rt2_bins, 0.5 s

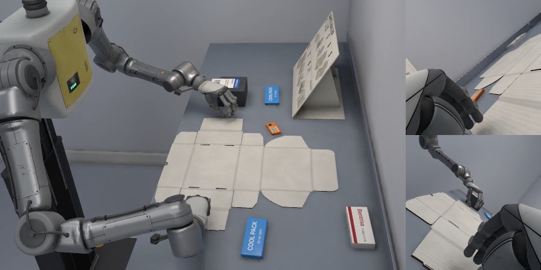R 511 -246 28, 0 49 -87, 0 87 49, 24, tips 15 29 135, 25 69 135, 6 69 135, -11 69 131. L 522 325 27, 45 -21 -87, -78 37 -50, 23, tips 15 -30 134, 25 -68 135, 6 -69 136, -11 -69 131. Base. Camera 771 -1215 988, -18 81 -56, 98 17 -8

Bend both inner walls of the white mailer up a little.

0 128 137 155 128 128 128 215 129 132 127 128 128 128 128 128 128 128 128 128 128 118 155 128 128 128 225 128 125 128 128 128 128 128 128 128 128 128 128 128 128 128
